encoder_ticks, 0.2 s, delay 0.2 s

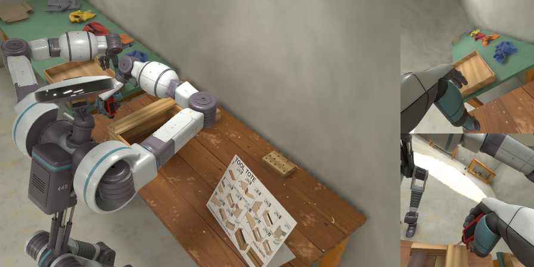R joints 113 0 -86 93 123 -73 -63, 437 308 315, -3 4 -100, -87 48 5, 31, tips -1 32 148, 31 78 152, 7 90 155. L joints 144 71 -124 102 63 -95 110, 678 590 310, 0 1 -100, -16 -99 -1, 103, tips 22 3 153, 30 -120 154, 6 -120 154. Torso joints 469. Base. Camera -428 -1016 1500, 57 50 -66, 65 -76 -1
3333,2051,1064,3107,3449,1220,1331,31,-1,32,148,31,78,152,7,90,155,3682,2851,634,3210,2761,968,3301,103,22,3,153,30,-120,154,6,-120,154,469,0,0,2048

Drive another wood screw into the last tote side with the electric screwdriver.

3333,2050,1062,3102,3449,1221,1341,17,24,77,133,30,56,144,6,68,147,3681,2851,634,3207,2761,970,3300,103,21,4,153,30,-120,154,6,-120,154,469,0,0,2048
